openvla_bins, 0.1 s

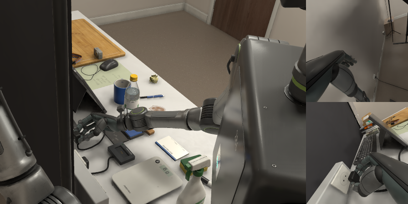R -283 131 1437, -77 61 -21, -56 -48 67, 29, tips 19 33 148, 25 80 149, 5 80 149, -15 73 145, -33 75 130. L -443 69 744, -11 81 58, 98 18 -7, 114, tips 18 13 147, 25 -124 148, 5 -124 149, -15 -125 145, -33 -123 122. Camera 1787, 11 -81 -58

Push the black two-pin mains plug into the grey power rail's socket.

126 129 127 129 125 135 32 128 128 128 128 128 128 128 128 128 128 128 128 128 128 128 128 128 128 128 128 128 255 128 128 128 128 128 128 128 128 128 128 128 128 128 128 128
